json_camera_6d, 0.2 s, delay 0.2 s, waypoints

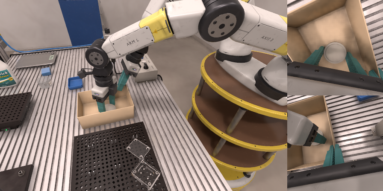R -111 -39 705, -44 77 46, -30 -61 73, 3. L -156 56 666, -6 74 67, 32 -62 71, 69. Camera 502, 1 -75 -66
{"right": {"position": [-0.111, -0.039, 0.705], "rotation": [-0.847, -0.186, -0.498, -0.295, -0.613, 0.732], "gripper": 0.003}, "left": {"position": [-0.156, 0.056, 0.666], "rotation": [-0.946, -0.257, 0.199, 0.320, -0.623, 0.714], "gripper": 0.069}}

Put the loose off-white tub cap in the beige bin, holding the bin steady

{"right": {"position": [-0.111, -0.038, 0.705], "rotation": [-0.847, -0.186, -0.498, -0.297, -0.612, 0.733], "gripper": 0.004}, "left": {"position": [-0.156, 0.056, 0.667], "rotation": [-0.949, -0.253, 0.191, 0.311, -0.626, 0.716], "gripper": 0.080}}
